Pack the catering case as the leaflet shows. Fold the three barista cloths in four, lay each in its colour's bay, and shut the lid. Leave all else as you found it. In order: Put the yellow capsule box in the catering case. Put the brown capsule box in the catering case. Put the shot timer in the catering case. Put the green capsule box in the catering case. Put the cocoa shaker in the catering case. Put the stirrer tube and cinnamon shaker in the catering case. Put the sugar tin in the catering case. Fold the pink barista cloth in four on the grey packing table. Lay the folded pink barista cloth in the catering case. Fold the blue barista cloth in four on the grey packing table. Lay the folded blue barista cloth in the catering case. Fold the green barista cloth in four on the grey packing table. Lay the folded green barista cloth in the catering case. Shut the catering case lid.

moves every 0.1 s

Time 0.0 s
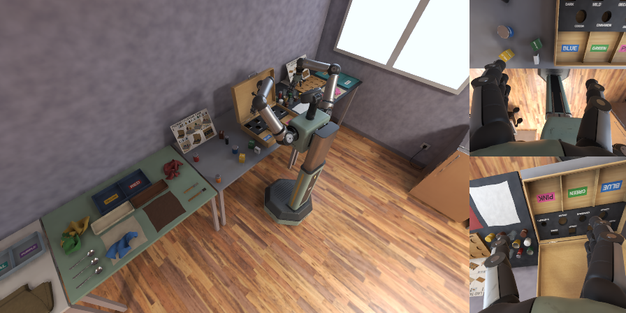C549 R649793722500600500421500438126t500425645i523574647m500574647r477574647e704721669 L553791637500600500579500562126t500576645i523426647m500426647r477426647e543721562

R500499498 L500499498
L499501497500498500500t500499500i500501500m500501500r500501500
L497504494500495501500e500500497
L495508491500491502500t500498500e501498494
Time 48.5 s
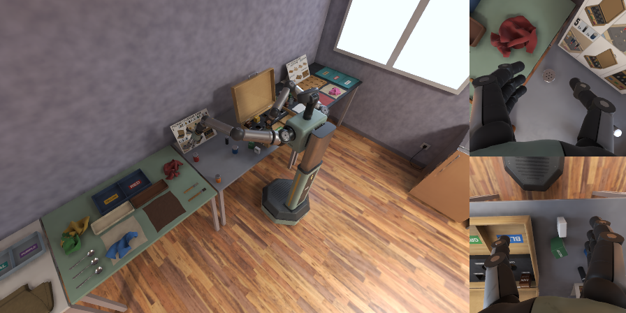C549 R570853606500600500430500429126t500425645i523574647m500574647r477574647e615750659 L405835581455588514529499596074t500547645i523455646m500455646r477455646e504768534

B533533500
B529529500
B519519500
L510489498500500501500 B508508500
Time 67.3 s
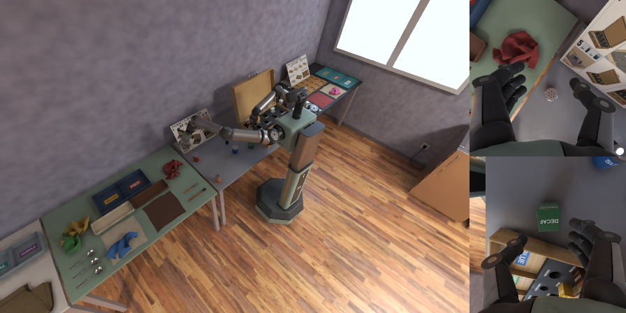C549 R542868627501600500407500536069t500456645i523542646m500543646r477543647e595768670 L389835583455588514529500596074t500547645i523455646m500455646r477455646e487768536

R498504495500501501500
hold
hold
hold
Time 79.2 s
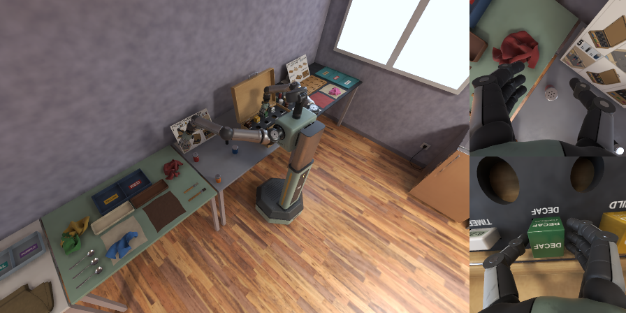C549 R584881738500600500426501433062t500460645i523539647m500539647r477539647e644779704 L389836582456589513529500596074t500547645i523455646m500455646r477455646e486768536

R502469499 L512510500499500494500
R504463498 L515513500498499493500
R512465497 L516514501497499493500
R522473496499499500500t500499500i500501500m500501500r500501500 L516515502497500492500
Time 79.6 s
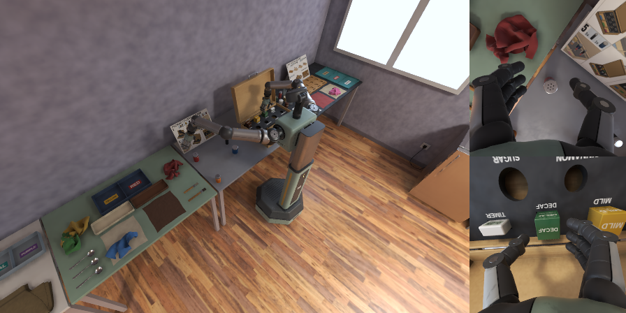C549 R585866737500600501426501433062t500460645i523539647m500539647r477539647e649771704 L395842583465593510528500596074t500547645i523455646m500455646r477455646e486769539

R533481498e528487500 L516515502498500492500
R539487498t500498500i500502500m500502500e534490500 L517516501498500492500
R542489498r500502500e536494499 L516516500498500493500
R543489498e536495498 L514517498497499493500
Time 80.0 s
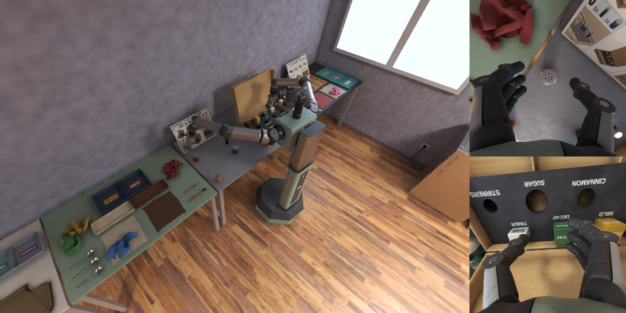C549 R601860737500600500426500432064t500458645i523540647m500540647r477540647e665766704 L401850584476597508528499596074t500547645i523455646m500455646r477455646e485771545

R542489498t500498500i500502500m500502500 L514517499497499492500
R541488498500501500500 L514516501498500493500
R542488499t500498500r500501500 L512517501498500494500
R541487499i500501500m500501500r500502500 L509517499499500496500
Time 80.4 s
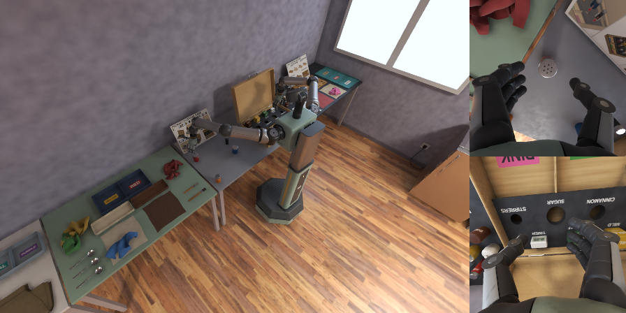C549 R619855736500600500426500433067t500457645i523541647m500542647r477541647e682765702 L406858584487599504527500596074t500547645i523455646m500455646r477455646e485775552

R537488498i500501500m500501500 L507516499499500498500
R532491498t500499500 L504514498
R523494499 L502510499
R514496499 L501506499
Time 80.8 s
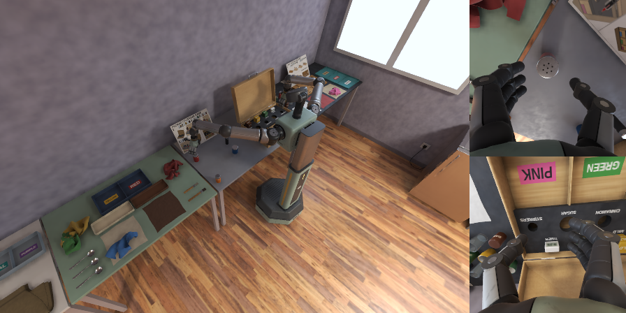C549 R633851736499600500426500433069t500456645i523542647m500542647r477542647e694766698 L408864584488599503527500596074t500547645i523455646m500455646r477455646e484778553

R507497499 L501503499
hold
hold
hold
